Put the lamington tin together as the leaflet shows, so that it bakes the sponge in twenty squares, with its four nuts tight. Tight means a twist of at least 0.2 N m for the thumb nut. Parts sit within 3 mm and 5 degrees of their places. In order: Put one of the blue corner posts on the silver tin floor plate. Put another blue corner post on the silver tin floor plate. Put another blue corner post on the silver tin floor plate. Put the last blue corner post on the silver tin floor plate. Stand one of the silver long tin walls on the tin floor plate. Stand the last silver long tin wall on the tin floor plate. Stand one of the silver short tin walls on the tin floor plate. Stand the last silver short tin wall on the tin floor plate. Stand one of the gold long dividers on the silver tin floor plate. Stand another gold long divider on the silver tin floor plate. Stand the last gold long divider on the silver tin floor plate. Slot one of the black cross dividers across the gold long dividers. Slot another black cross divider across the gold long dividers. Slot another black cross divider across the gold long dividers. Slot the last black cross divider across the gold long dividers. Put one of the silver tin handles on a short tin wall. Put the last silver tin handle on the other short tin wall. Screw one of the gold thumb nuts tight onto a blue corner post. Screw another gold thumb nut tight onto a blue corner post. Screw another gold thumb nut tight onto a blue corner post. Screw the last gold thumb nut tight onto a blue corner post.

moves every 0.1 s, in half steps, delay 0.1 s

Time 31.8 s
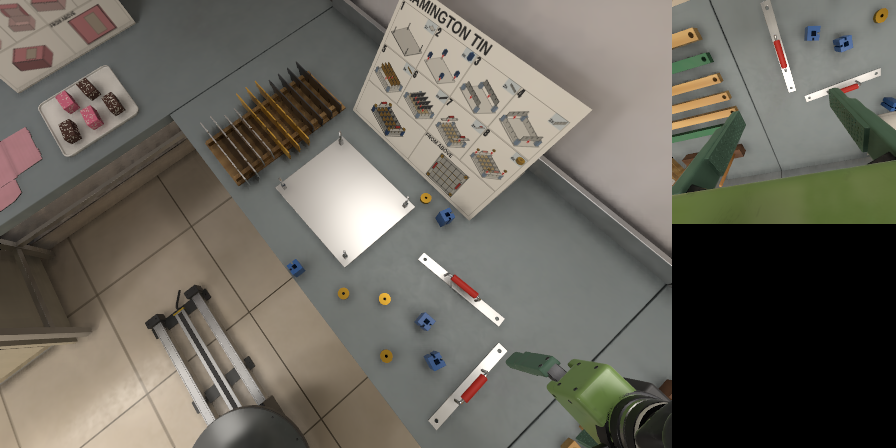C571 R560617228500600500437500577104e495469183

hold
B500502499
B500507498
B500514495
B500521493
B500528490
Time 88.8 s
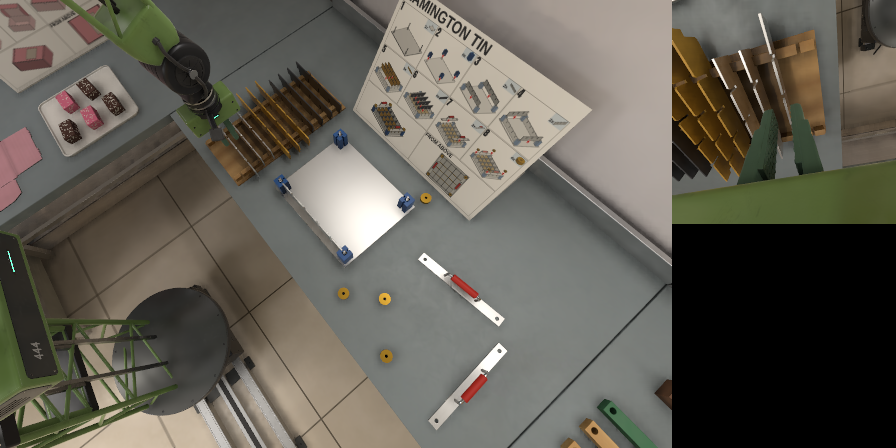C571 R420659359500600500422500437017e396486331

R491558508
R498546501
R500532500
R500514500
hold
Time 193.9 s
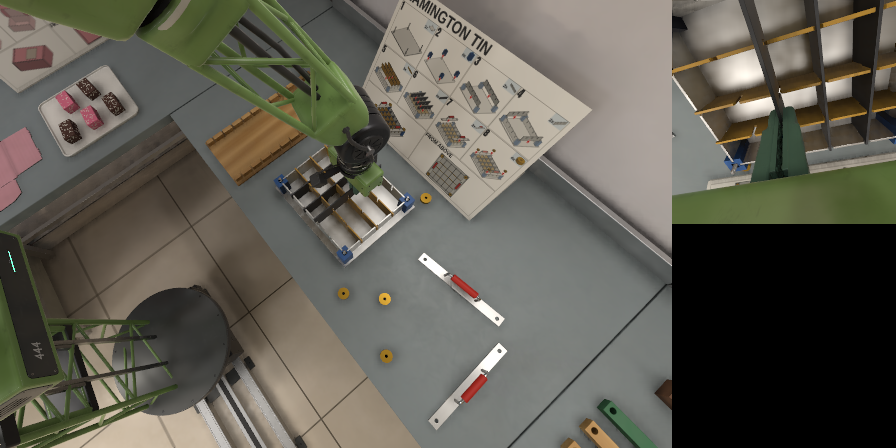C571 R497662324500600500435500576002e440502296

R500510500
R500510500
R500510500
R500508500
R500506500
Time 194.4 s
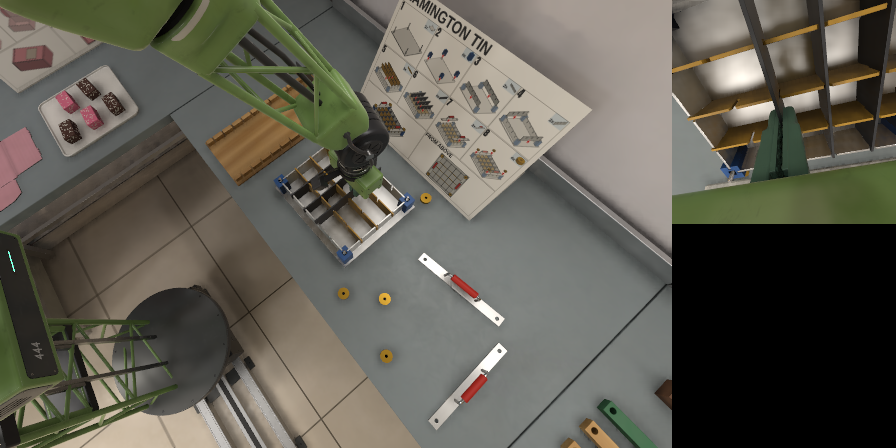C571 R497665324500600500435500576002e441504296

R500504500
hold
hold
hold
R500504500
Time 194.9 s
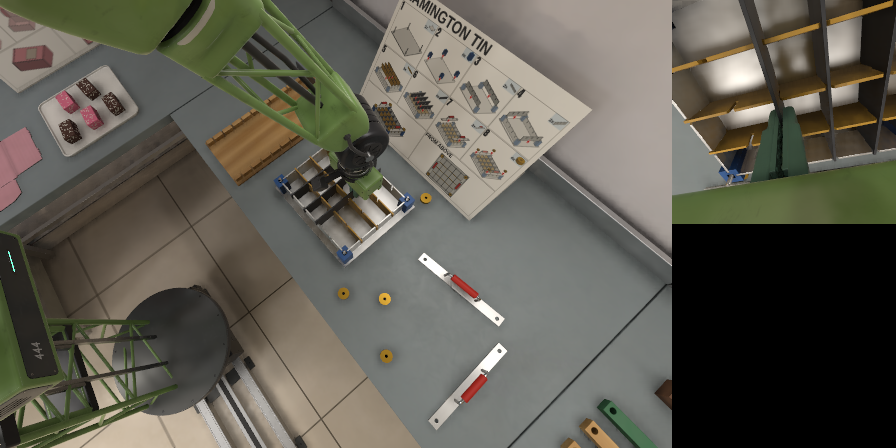C571 R497665324500600500435500576002e441505296

R500508500
R500510500
R500510500
R500510500
R500510500
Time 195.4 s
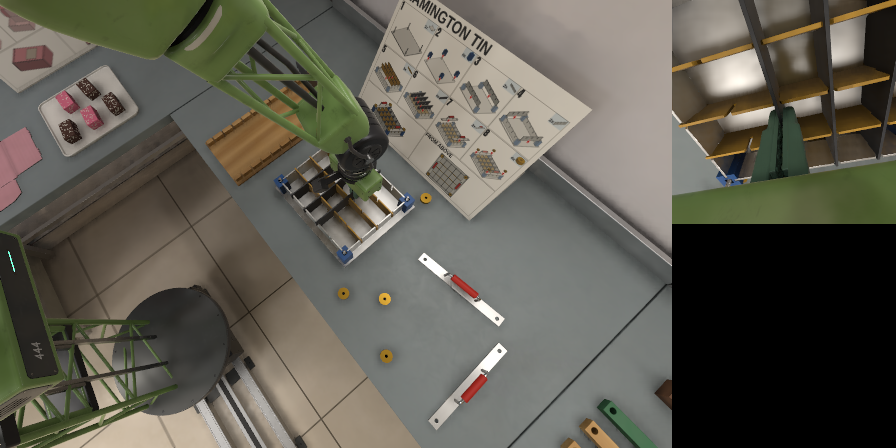C571 R497667324500600500435500576002e442506297

R500506500
R500504500
hold
hold
hold
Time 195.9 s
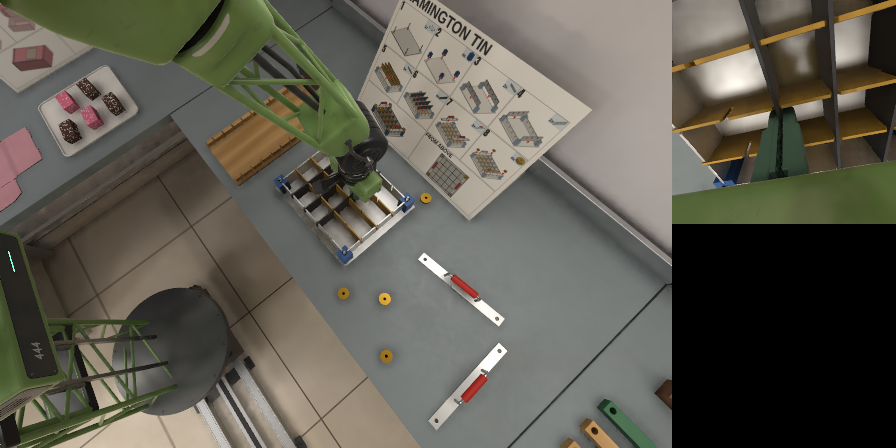C571 R497669324500600500435500576002e443507297

R500500500500502500514
R500500500500502500511
R500500500500500500500
hold
hold
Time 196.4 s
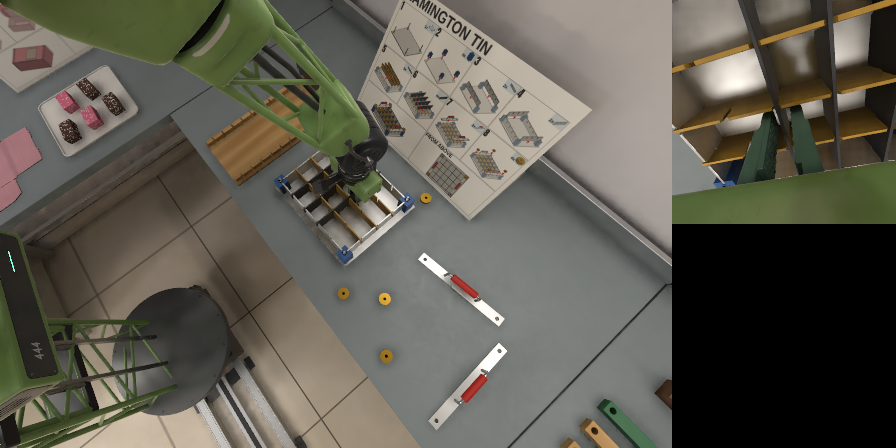C571 R497669324500600500436500576017e443507297

hold
R500494500
R500484500
R500472500
R500462500
R500452500
R498448504
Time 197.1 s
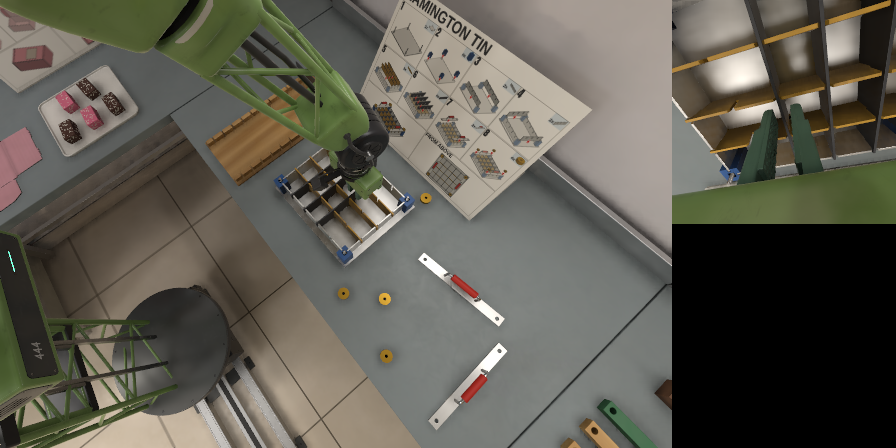C571 R497663324501600500436500576017e440502296

R492456521500496500500
R485470540500492500500
R484486553498482501500
R481494557500472500500
R481500557500468500500
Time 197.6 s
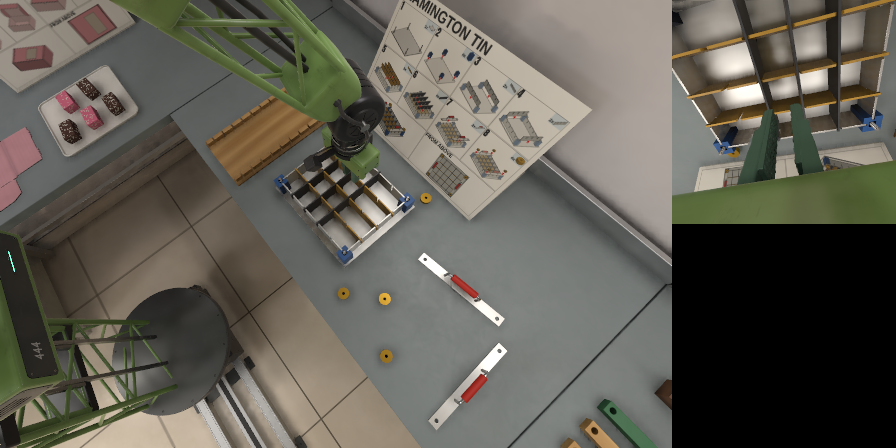C571 R495654333500600500428500570017e434498301

R480500558500466500500
R482500558500466500500
R482498558500466500500
R481500557500468500500
R480502558501468502500
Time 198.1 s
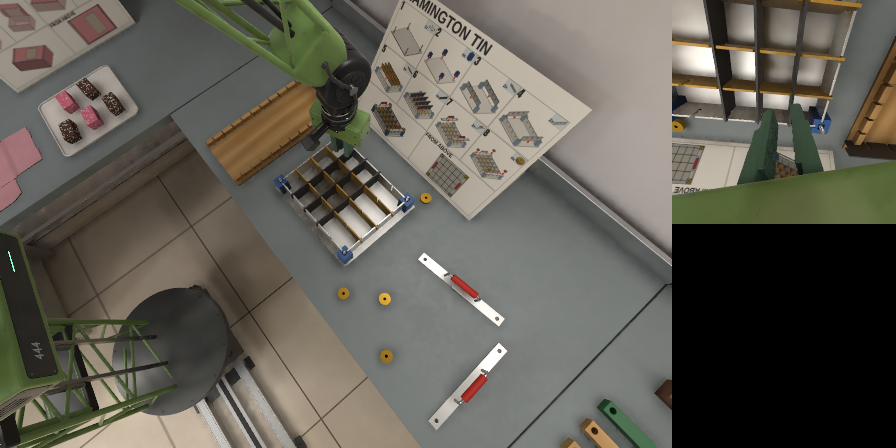C571 R489654348501600500410500544017e429499310

R481502557501466502500
R481500557500466500500
R481500557500468500500
R481500557500468500500
R481500557500466500500
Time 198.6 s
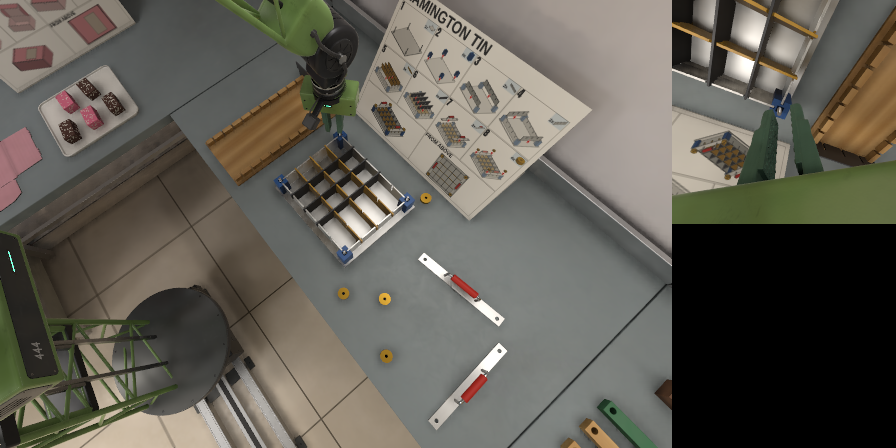C571 R484654363500600500401500515017e425502320

R480500558502466499500
R481500559502468499500
R481502557500468500500
R481502557500466500500
R481500557500466500500
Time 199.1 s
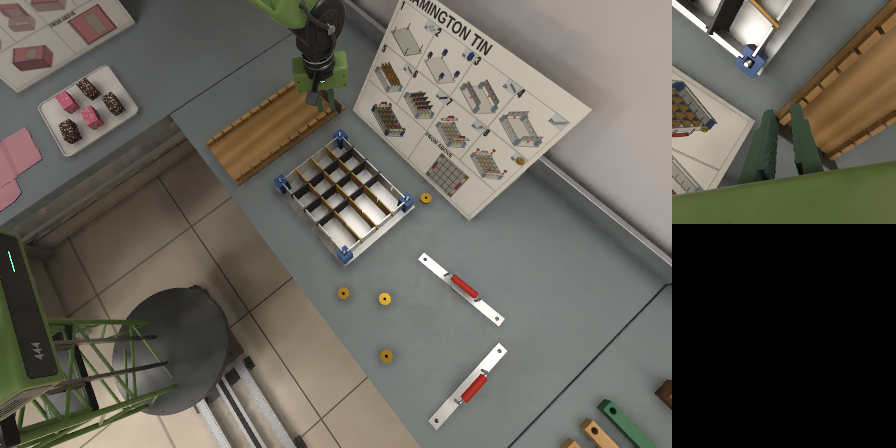C571 R479654379500600500401500484017e420505329

R482498558500468500500
R482498558500468500500
R480500558500466500500
R480502558500466500500
R480502558501468502500
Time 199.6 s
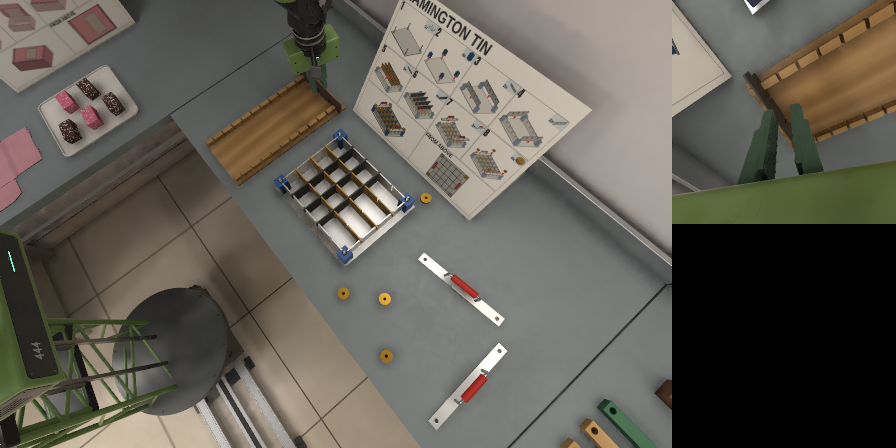C571 R474654394500600500411500454017e416509338

R480504558501470502500
R482510554502478499500
R484524546502486499500
R491542527
R498552508
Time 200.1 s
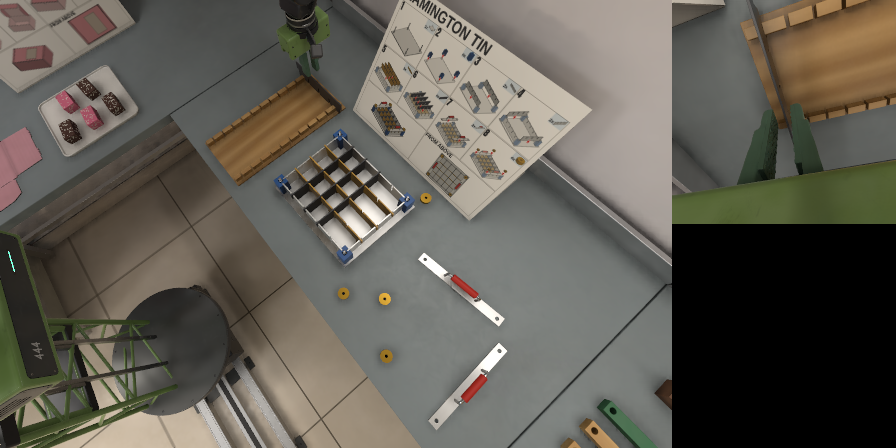C571 R469658408500600500422500437017e413516345

R501550502
R500542500
R500530500
R500520500
R500510500
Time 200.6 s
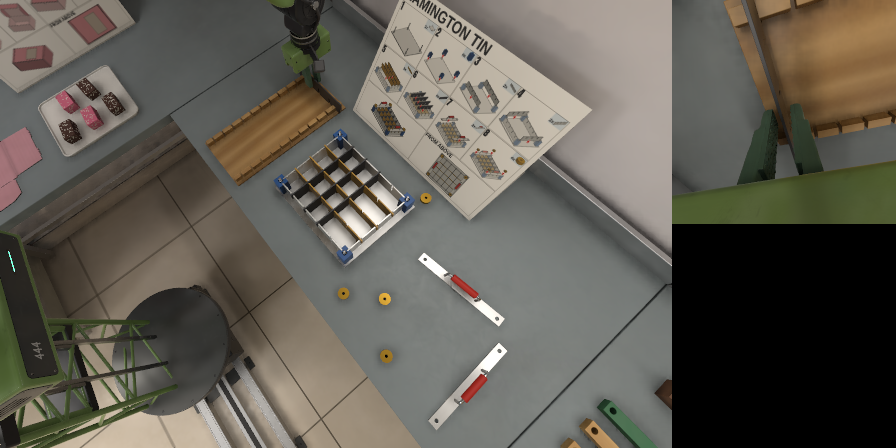C571 R469669408500600501422500437017e416523348

hold
hold
R500500500500500500483
hold
hold
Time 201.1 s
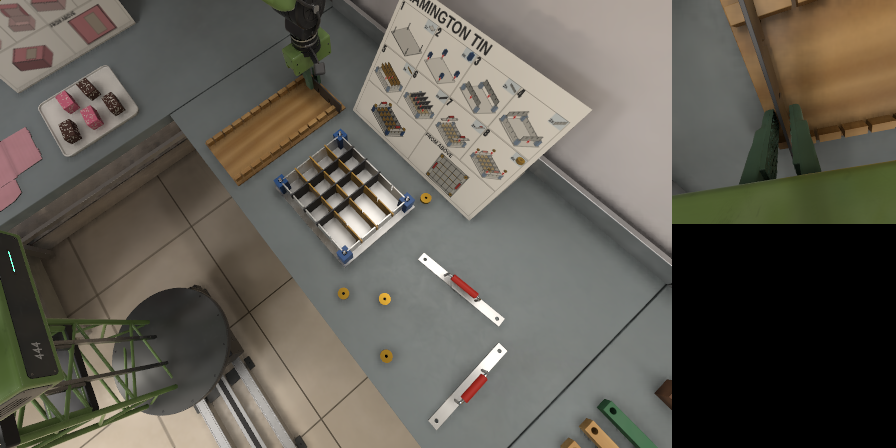C571 R469670408500600501422500437010e416523348

hold
hold
hold
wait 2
R500492500
R500484500
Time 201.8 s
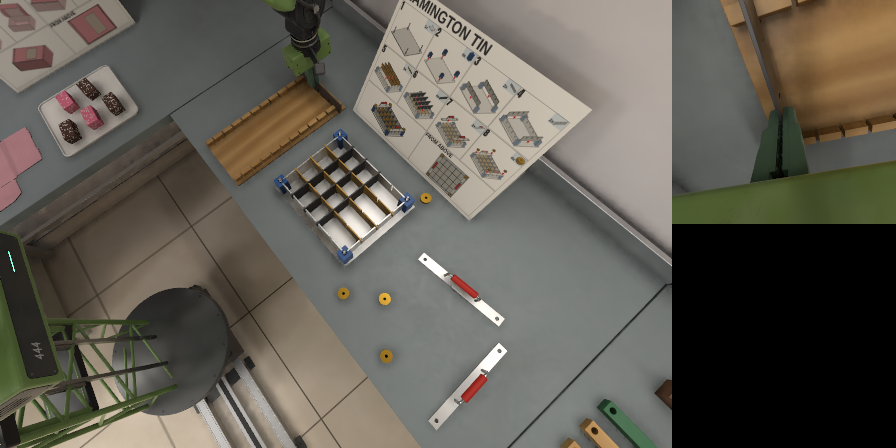C571 R469669408500600501422500437002e416523348

R500472500
R500464500
R500450500
R500440500
R502438499
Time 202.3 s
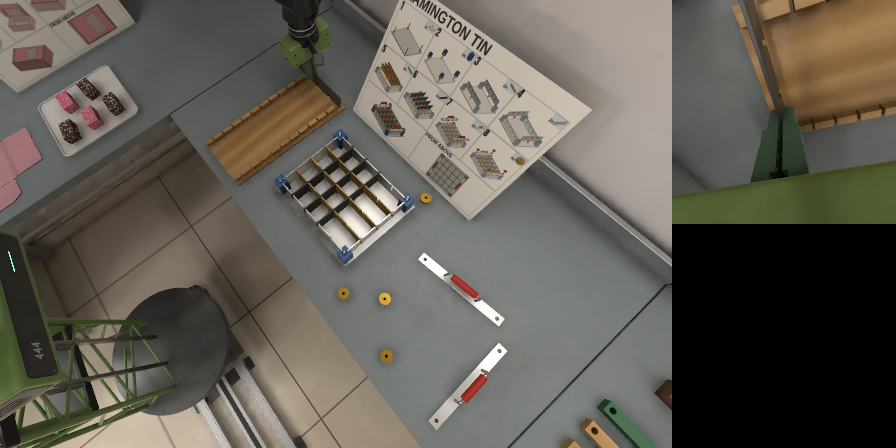C571 R469661408500600501422500437002e414518346

R502442496
R505450482
R512464466
R518480453498502501500
R521492447498506501500
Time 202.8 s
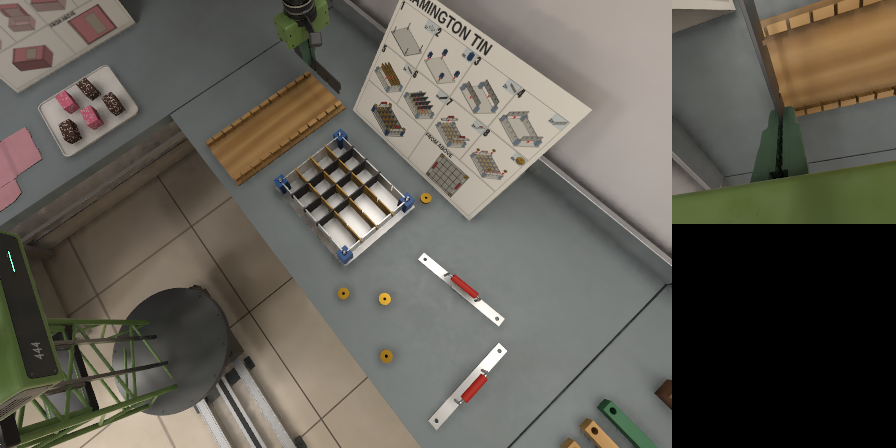C571 R471647403500600501422500437002e412507339

R521500444500518500500
R520500442500528500500
R523498443500532500500
R521500444499534498500
R523500443499534498500
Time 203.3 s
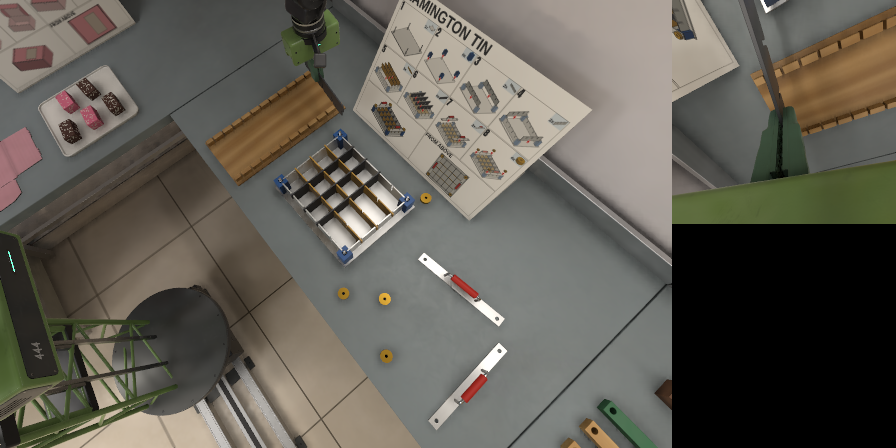C571 R476647390500600501412500452002e416503332

R521500444498534501500
R521500444498534501500
R520500442500534500500
R520498442500532500500
R522498441500532500500
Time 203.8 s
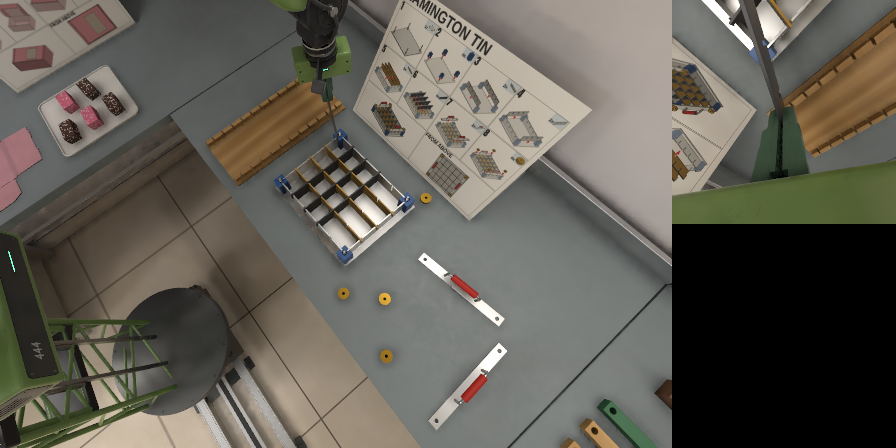C571 R482647375500600500402500482002e420500323

R521500444500534500500
R523500443500534500500
R523500443500534500500
R523500443500534500500
R520498442498534501500
